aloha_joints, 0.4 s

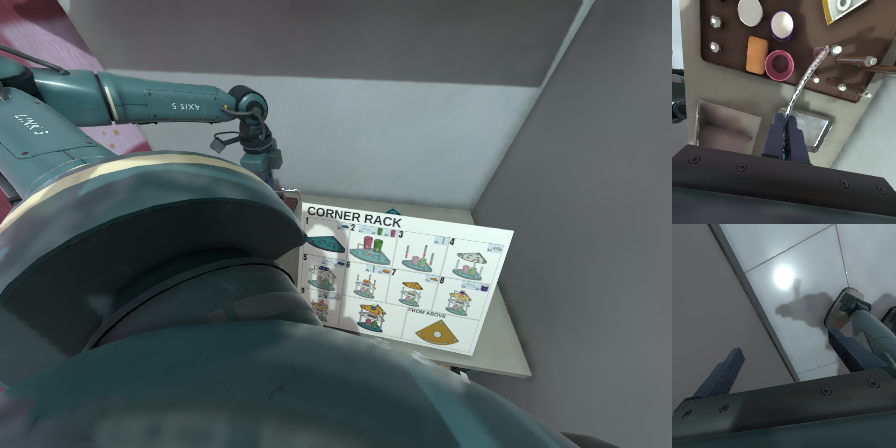R joints -14 24 -41 32 -131 9 -35, 32 -377 443, 1 -3 -100, -53 85 -3, 110. L joints 59 117 -72 114 -82 75 -46, 238 542 1019, 0 0 -100, 70 71 0, 4. Torso joints 456. Base. Head 52 46. Camera 79 63 1385, 43 55 -72, 78 -62 0
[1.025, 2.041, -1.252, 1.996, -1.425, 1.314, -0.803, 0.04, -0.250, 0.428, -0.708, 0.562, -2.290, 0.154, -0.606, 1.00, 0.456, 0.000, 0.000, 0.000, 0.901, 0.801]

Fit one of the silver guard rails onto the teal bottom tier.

[0.988, 1.816, -1.103, 2.011, -1.491, 1.416, -0.565, 0.00, -0.250, 0.428, -0.708, 0.561, -2.288, 0.154, -0.606, 1.00, 0.456, 0.000, 0.000, 0.000, 0.901, 0.801]
